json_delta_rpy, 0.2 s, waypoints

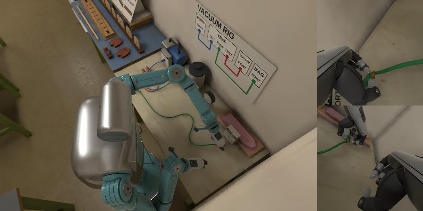R 432 -127 93, 12 0 -99, 99 2 12, 14, tips 17 26 106, 17 68 108, 6 43 74. L 586 -3 36, 17 8 -98, -44 90 0, 3, tips 18 -34 106, 18 -59 108, 7 -45 63. Base. Camera 278 -357 1179, -1 50 -87, 99 -9 -6

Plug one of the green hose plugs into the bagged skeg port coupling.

{"right": {"position": {"x": 0.0, "y": 0.0, "z": -0.1}, "grip": 0.14, "thumb": {"thumb_x": 0.0, "thumb_y": -0.4, "thumb_z": 0.3}, "index": {"index_x": 0.6, "index_y": 0.6, "index_z": 0.0}, "middle": {"middle_x": 0.0, "middle_y": -0.1, "middle_z": -0.6}}, "left": {"position": {"x": 15.3, "y": 6.9, "z": -1.2}, "rotation": {"roll": 0.0, "pitch": -0.1, "yaw": 0.0}, "grip": 0.00, "thumb": {"thumb_x": 0.4, "thumb_y": -5.9, "thumb_z": -2.4}, "index": {"index_x": 0.9, "index_y": 5.6, "index_z": -2.8}, "middle": {"middle_x": 0.0, "middle_y": 0.0, "middle_z": -0.1}}}
